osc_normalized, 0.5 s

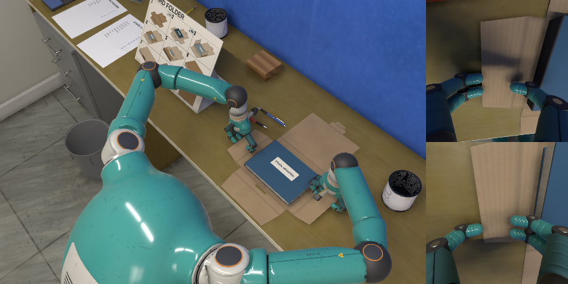R 543 -175 7, 0 12 -99, -1 99 12, 41, tips 0 -31 130, 12 28 130, -12 27 131. L 490 167 7, 0 -12 -99, 2 -99 12, 40, tips 0 29 129, 12 -29 131, -12 -29 131. Base. Camera -125 -554 1302, 34 50 -80, 77 -63 -7

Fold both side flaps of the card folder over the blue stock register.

[-0.005, 0.002, 0.017, 0.000, 0.000, 0.000, 0.60, 0.000, 0.018, -0.001, 0.000, 0.000, 0.000, 0.000, 0.000, 0.000, 0.000, -0.003, 0.015, 0.000, 0.000, 0.000, 0.60, 0.000, 0.000, 0.000, 0.000, 0.006, 0.000, 0.000, 0.013, -0.004, 0.000, 0.000, 0.000]
